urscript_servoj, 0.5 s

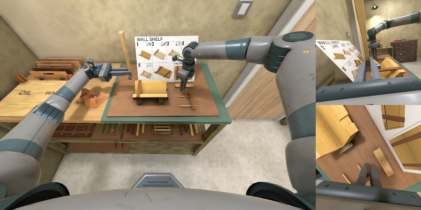R joints 95 26 -112 82 -83 71 3, 693 -166 52, 1 0 -100, 77 -64 1, 12. L joints 53 34 -45 56 -36 78 -91, 729 175 162, 4 -100 0, -100 -4 0, 15. Torso joints 680. Base. Head 0 52. Camera 133 1 598, 61 0 -79, 0 -100 0
servoj([1.6588, 0.4621, -1.9539, 1.4279, -1.4507, 1.2355, 0.0585]) # right
rq_move(231) # right
servoj([0.9254, 0.5997, -0.7937, 0.9722, -0.6296, 1.3573, -1.5932]) # left
rq_move(225) # left
set_torso([0.680])
set_base([0.000, 0.000, 0.0000])
set_head([-0.0011, 0.9083])

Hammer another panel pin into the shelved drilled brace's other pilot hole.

servoj([1.6386, 0.4574, -1.9589, 1.4173, -1.4628, 1.2224, 0.0485]) # right
rq_move(227) # right
servoj([0.9246, 0.5997, -0.7927, 0.9727, -0.6279, 1.3577, -1.5938]) # left
rq_move(255) # left
set_base([0.000, 0.000, -0.0002])
